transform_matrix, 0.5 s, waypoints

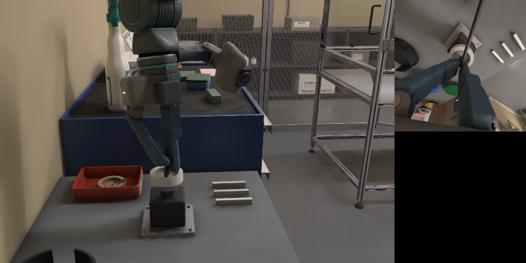R 510 -243 119, -13 14 -98, -78 -62 1, 4. Camera 354 342 392, 17 -92 -34, -98 -18 0
matrix: 0.611 -0.781 -0.130 0.510 -0.767 -0.625 0.145 -0.243 -0.194 0.012 -0.981 0.119; gripper: 0.004

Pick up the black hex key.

matrix: 0.611 -0.781 -0.132 0.511 -0.767 -0.625 0.146 -0.243 -0.196 0.012 -0.981 0.119; gripper: 0.024
